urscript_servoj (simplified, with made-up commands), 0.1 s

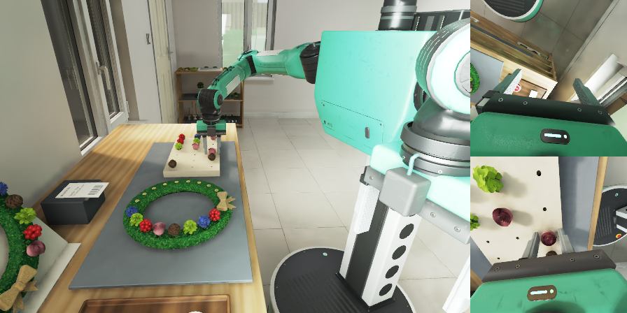R joints 64 80 -84 124 75 -77 -29, 418 -396 49, 0 0 -100, -96 27 0, 39. L joints 85 82 -71 127 -82 101 -135, 417 401 253, 0 0 -100, 0 100 0, 110. Torso joints 607. Base. Camera 677 544 485, -32 -84 -43, -94 35 1
right: servoj([1.1233, 1.3911, -1.4696, 2.1658, 1.3105, -1.3388, -0.4999])
right: rq_move(164)
left: servoj([1.4762, 1.4309, -1.2379, 2.2083, -1.4386, 1.7708, -2.3529])
left: rq_move(0)
set_torso([0.607])
set_base([0.000, 0.000, 0.0000])

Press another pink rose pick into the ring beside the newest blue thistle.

right: servoj([1.1238, 1.3905, -1.4691, 2.1683, 1.3095, -1.3400, -0.4962])
